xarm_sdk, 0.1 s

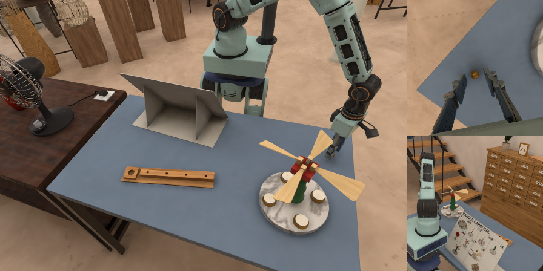R 297 471 46, 0 0 -100, 87 -49 0, 44. Base. Camera 971 266 771, -62 -29 -73, -34 94 -9
arm.set_servo_cartesian([297.0, 470.7, 45.8, -180.0, 0.1, 60.6])
arm.set_gripper_position(271)
base.move(0.0, 0.0, 0.0)

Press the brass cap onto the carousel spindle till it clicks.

arm.set_servo_cartesian([296.6, 470.5, 34.0, -180.0, 0.0, 60.6])
arm.set_gripper_position(203)
